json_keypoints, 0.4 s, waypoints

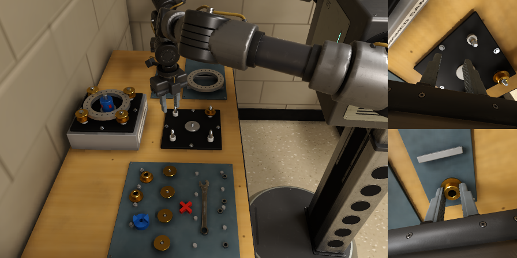R 633 -405 16, 0 0 -100, 100 8 0, 25. L 553 -44 82, 0 0 -100, -77 -63 0, 38. Base. Camera 399 752 727, 7 -73 -68, -100 -10 0
{"right": {"points": [632.6, -405.1, 136.2, 610.6, -407.0, 16.1, 655.3, -403.3, 16.2]}, "left": {"points": [553.1, -44.1, 201.5, 531.0, -62.2, 81.5, 575.7, -25.7, 81.6]}, "base": [0.0, 0.0, 0.000]}

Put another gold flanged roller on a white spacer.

{"right": {"points": [632.8, -404.8, 135.7, 623.1, -405.7, 15.7, 643.1, -404.1, 15.8]}, "left": {"points": [578.3, 119.3, 197.6, 555.5, 102.2, 77.6, 602.1, 136.2, 77.7]}}
